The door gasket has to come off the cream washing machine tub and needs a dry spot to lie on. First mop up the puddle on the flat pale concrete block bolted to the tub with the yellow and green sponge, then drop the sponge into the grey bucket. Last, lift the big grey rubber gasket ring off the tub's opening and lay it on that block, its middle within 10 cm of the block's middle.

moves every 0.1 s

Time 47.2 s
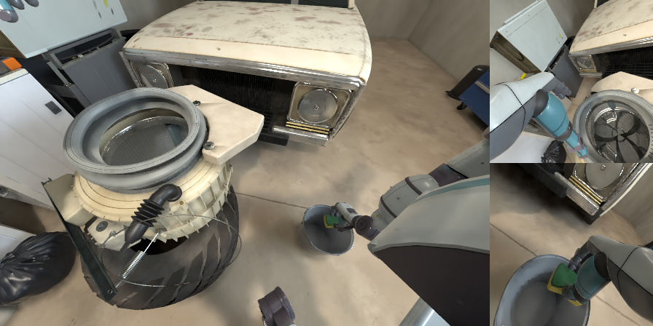C552 R618713325500600500515500599038t521525654i530583655m506583655e651551314 L405510344500600500553500415119t521513652i530370654m506370654e366530252 E468552

R501534499e486530509
R500532499e488529505
R501528500e491526501
R501522501e494520499
R500516501e497514497
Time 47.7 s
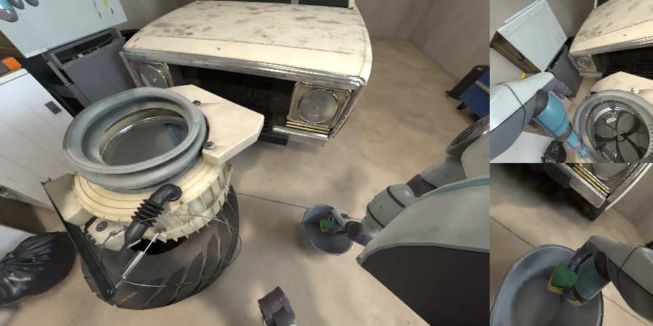C552 R619728325500600500515500599038t521525654i530583655m506583655e645566316 L405510344500600500553500415119t521513652i530370654m506370654e366530252 E468552

R500508500500500500500
hold
hold
hold
Rt500506499i500497500m500498499
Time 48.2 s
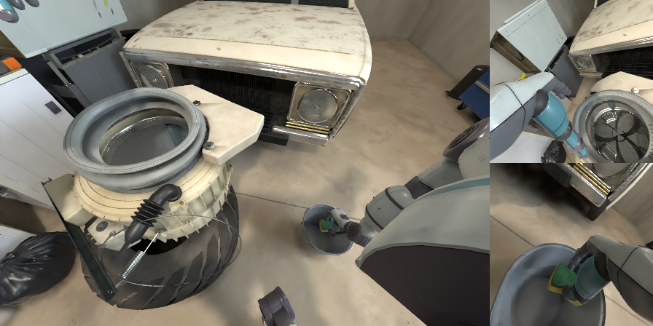C552 R618729325500600500515500599038t521525654i530583655m506583655e645568316 L405510344500600500553500415119t521513652i530370654m506370654e366530252 E468552

Rt500499500i500505501m500506500
Rt500487500i500519501m500517500
Rt501480499i500526499m500523499
Rt501481499i500525498m500519499
Rt500488499i500514499m500516499
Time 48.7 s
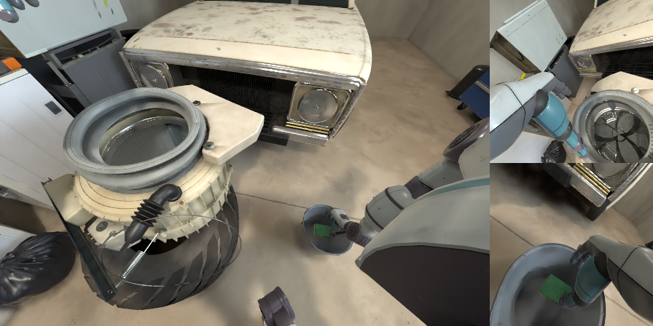C552 R619729325500600500515500599085t522504654i530611655m506607655e645568316 L405510344500600500553500415119t521513652i530370654m506370654e366530252 E468552

Rt500496499m500508499
Rm500504500
Ri500499500
hold
hold
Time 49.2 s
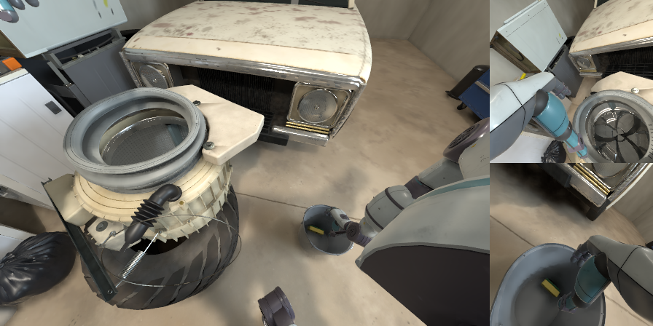C552 R619729325500600500515500599090t521503653i530613655m505613655e645568316 L405510344500600500553500415119t521513652i530370654m506370654e366530252 E468552

hold
hold
hold
hold
hold
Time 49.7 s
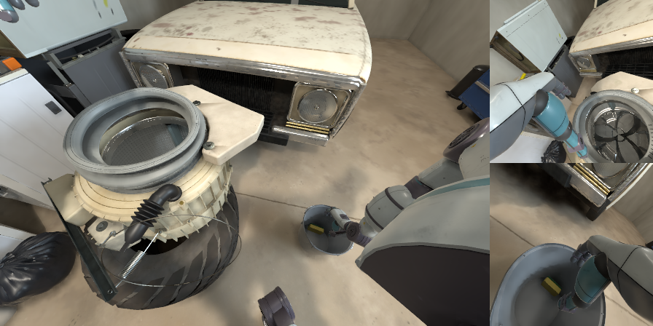C552 R619729325500600500515500599090t521503653i530613655m505613655e645568316 L405510344500600500553500415119t521513652i530370654m506370654e366530252 E468552

hold
hold
hold
hold
hold
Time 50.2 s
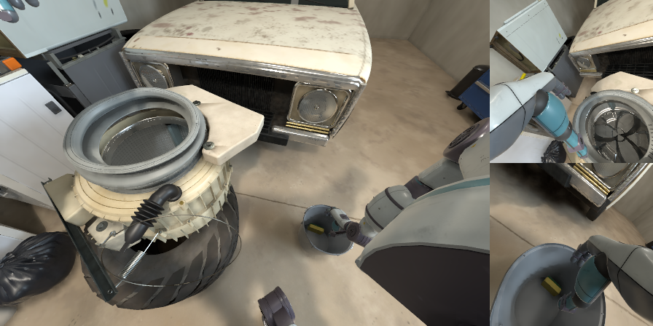C552 R619729325500600500515500599090t521503653i530613655m505613655e645568316 L405510344500600500553500415119t521513652i530370654m506370654e366530252 E468552

hold
hold
hold
R499493500t500506501i500498500m500497500 L499501500500501500500t500497501i500503501m500503500e498498497
R499485501500499500500t500509501i500494500m500493500e511486492 L498503499500502500500t500494501i500507501m500507500e493496491
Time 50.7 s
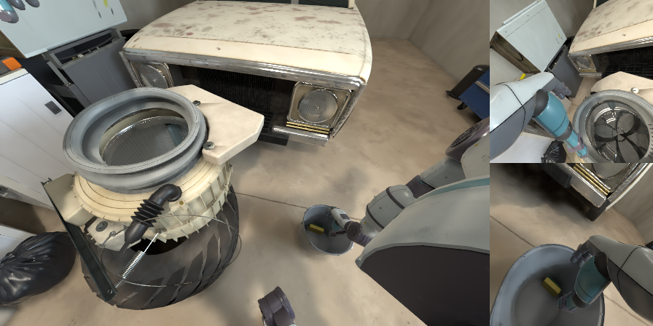C552 R618727325500600500515500599086t521505653i530612655m505612655e645567315 L404510344500600500552500414119t521512652i530372654m506371654e366530252 E468552

R498476503500498500500t500512501i500491500m500490500 L497505498500503500500t500490501i500510501m500510500e492495487
R499469503500498500500t500509500i500489500m500489500 L497506497501504500500t500489500i500510500m500511500e492498487
R497464505500497501500t500501500i500496500m500495500 L496507498501505500500t500490500i500509500m500511500e491500485
R496461505500497501500t500501500i500496500m500496500 L496508498501506501500t500490500i500510500m500511500e492500486
R495459506500497501500t500502500i500497500 L496507497501506501500t500490500i500510500m500511500e491500484
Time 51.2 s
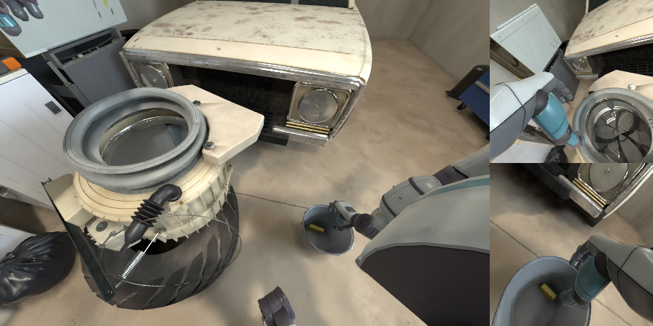C552 R617709327500600501510499599067t522514654i530601655m506601655e653552310 L403514343498600501544501410086t522496653i530389655m506389654e362528245 E468552

R496460506499497500500m500498499 L496508497500506500500t500489500i500510500m500511500e492499485
R496461506499497500500t500499500i500499500m500499500 L495508497500506500500t500489500i500510500m500510500e492501485
R495461507500497501500t500501500 L495508498501506500500t500494500i500503500m500502500e492500484
R494461507500497501500 L496509498501506500500t500501500m500501500e493502486
R494460508500496501500 L496508497501506500500t499500500i500501500m500502500e493501485
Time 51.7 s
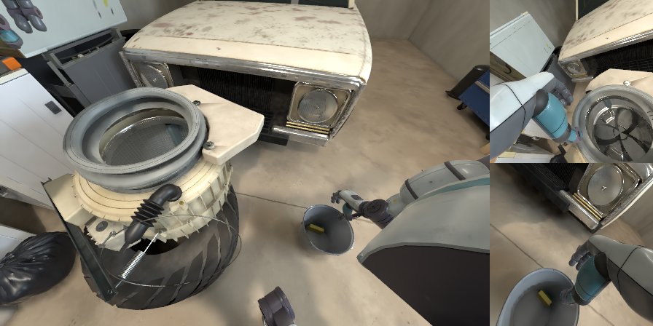C552 R614687331501600500505500600063t522516654i530600655m506599655e661532301 L400518342498600502533502406068t522486653i530397655m506398654e358528237 E468552

R494461508500494501500 L496509497500506500500t500498500m500501500e494503487
R494461509500492501500 L495508498500506500500t500487499i500508499m500504499
R492461511500492500500 L496508498501506500500t500499500i500501500m500501500
R491460512500492500500 L495508498501506500500t500498500i500502500m500502500
R490460512500491501500 L495509498500506500500t500504500i500498500m500500501
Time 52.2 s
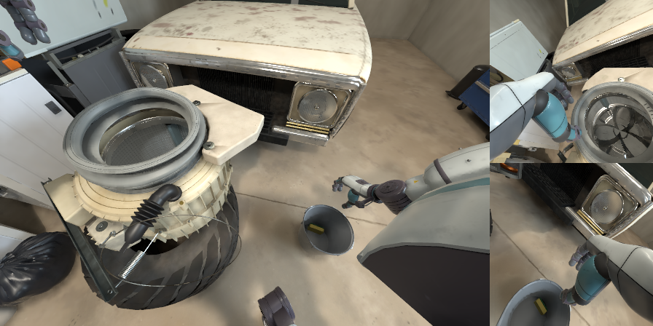C552 R610666336501600500490500600062t522517654i530600655m506599655e665514290 L398523341498600503523503403059t521481653i530402655m506401654e355531231 E468552

R490460513500491501500 L496509498500506500500t500502500
R490461514500492501500 L496508498501506500500
R488461514500492501500 L495508497501506500500
R487461514500492500500 L495508497500506501500
R486462515500492500500 L496508498500506501500
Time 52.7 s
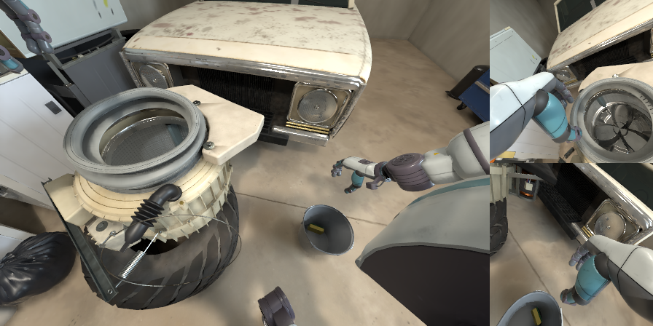C552 R603645344501600500475500597062t522517654i530600655m506599655e664498283 L396527340497600504511504401061t521483653i530401654m506401655e354535227 E468552

R486463516500492501500 L496509498500506500500
R485463516500492501500 L496509498501506500500
R485463516500492500500 L495508497501506500500
R485464516500491500500 L495508497501506500500e499512495
R485465517500491501500 L495509498500506500500e500513497
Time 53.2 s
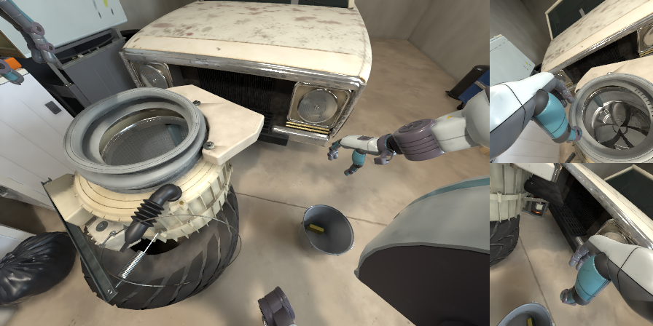C552 R595625352501600500460500592062t522517654i530600655m506599655e657481282 L393532338497600505500505400061t521483653i530401654m506401655e353540223 E468552

R485466517500492501500 L496509498500506500500
R484467517500492500500 L496508498500506501500
R484467516500492500500 L496508497501506501500
R483468516500492501500 L495509497501505500500
R483469516500492501500 L495509497500505500500
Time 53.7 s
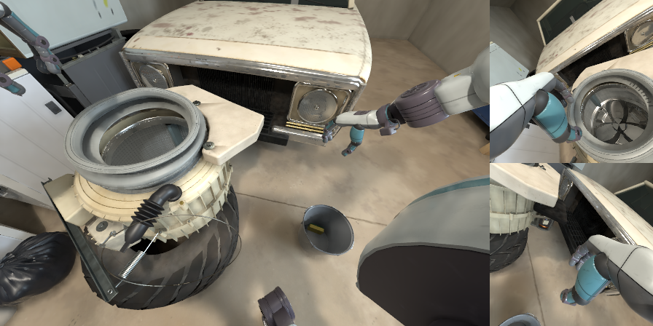C552 R586607361500600500446500584062t522517654i530600655m506599655e646465285 L391537337496600506489506401061t521483653i530401654m506401655e352545220 E468552

R482470516500490501500 L496508498500506500500
R481470515500489500500 L496508498500506500500
R479469513500488500500 L496509498500506500500
R477469512500488501500 L495508497501506501500
R474469511500488501500 L495508497501506501500
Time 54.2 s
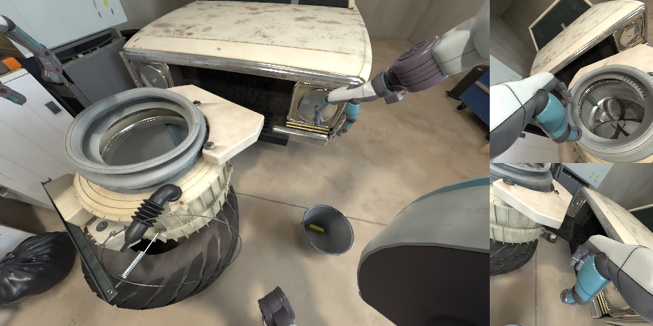C552 R575591368500600500430500571062t522517654i530600655m506599655e634453287 L389541336496600508478507403061t521483653i530401654m506401655e352548217 E468552

R473468511500488501500e483485502 L496508498500506500500
R470468510500488500500e484487502 L496509499500506500500
R469469509500488500500e484489503 L495509498501506500500
R467470508499488501500 L495508497501506500500
R465471508499488501500 L495508497500506500500
